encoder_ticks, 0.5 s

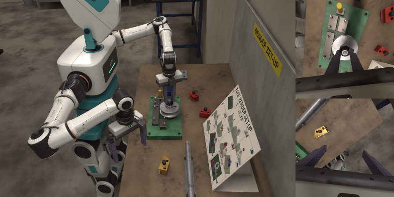R joints 104 86 -84 122 -79 106 -103, 330 -389 208, 0 0 -100, -63 -78 0, 128. L joints 103 23 -102 101 -79 81 18, 424 58 133, 0 0 -100, 85 53 0, 31. Torso joints 405. Base. Camera 602 -1100 1038, -20 77 -60, 98 21 -6
3230,3026,1087,3434,1154,3251,872,128,3224,2306,889,3201,1151,2973,2256,31,405,0,0,2048

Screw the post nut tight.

3231,3025,1088,3433,1155,3253,872,128,3262,2302,847,3204,1180,2937,2944,31,404,0,0,2048
